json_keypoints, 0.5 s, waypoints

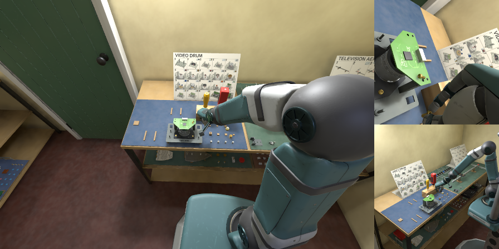R 484 177 125, 14 -16 -98, 79 61 1, 0, tips 15 37 123, 16 57 125, 6 44 67. Base. Head 10 53. Camera 13 186 729, 59 11 -80, 18 -98 0
{"arm": {"points": [466.3, 195.9, 242.3, 475.6, 170.5, 125.0, 491.4, 182.8, 125.3], "thumb": [15.0, 36.5, 123.4], "index": [16.0, 56.9, 124.6], "middle": [6.4, 43.6, 67.1]}, "base": [0.0, 0.0, 0.000], "head": [0.177, 0.923]}

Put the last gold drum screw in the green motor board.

{"arm": {"points": [470.3, 316.3, 253.3, 484.1, 294.4, 135.7, 497.0, 309.7, 136.1], "thumb": [15.2, 39.1, 122.6], "index": [15.9, 54.5, 123.8], "middle": [6.3, 43.5, 67.4]}, "head": [0.174, 0.923]}
